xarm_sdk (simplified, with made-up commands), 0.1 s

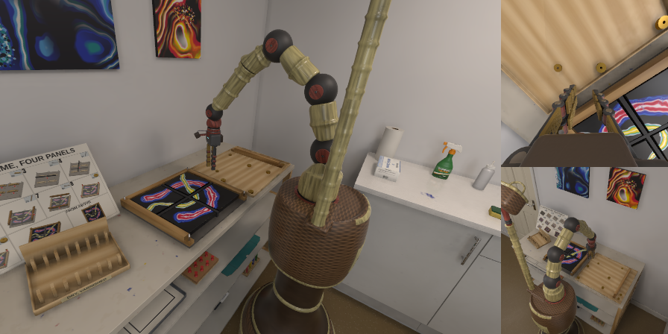R 588 -8 950, 0 1 -100, -82 57 0, 34. Base. Camera -106 883 1515, 41 -79 -45, -86 -51 10
arm.set_servo_cartesian([587.7, -8.1, 949.8, 180.0, 0.5, -124.8])
arm.set_gripper_position(222)
base.move(0.0, 0.0, 0.0)

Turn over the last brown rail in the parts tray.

arm.set_servo_cartesian([561.8, -58.6, 949.6, 179.8, -0.2, -131.7])
base.move(0.0, -0.1, 0.0)
